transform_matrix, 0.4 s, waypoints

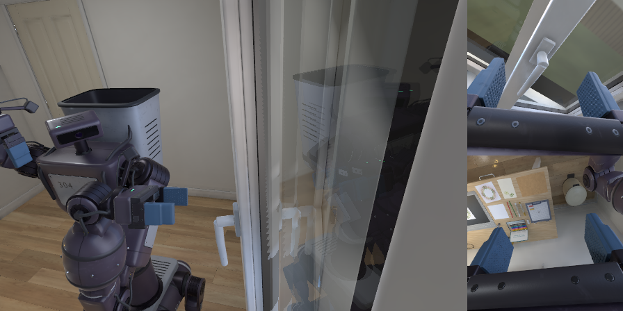R 314 48 1517, 0 0 -100, 0 100 0, 94. L 337 489 1453, -19 98 -6, 91 20 35, 94. Camera 710 730 1781, -84 -25 -47, -25 97 -7
right matrix: -1.000 0.000 -0.001 0.314 0.000 1.000 0.001 0.048 0.001 0.001 -1.000 1.517; gripper: 0.094
left matrix: -0.359 0.913 -0.193 0.337 -0.017 0.200 0.980 0.489 0.933 0.355 -0.056 1.453; gripper: 0.094

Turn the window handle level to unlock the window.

right matrix: -1.000 0.000 -0.001 0.314 0.000 1.000 0.000 0.048 0.001 0.000 -1.000 1.517
left matrix: -0.026 0.942 -0.334 0.339 -0.013 0.334 0.942 0.543 1.000 0.029 0.003 1.346; gripper: 0.054
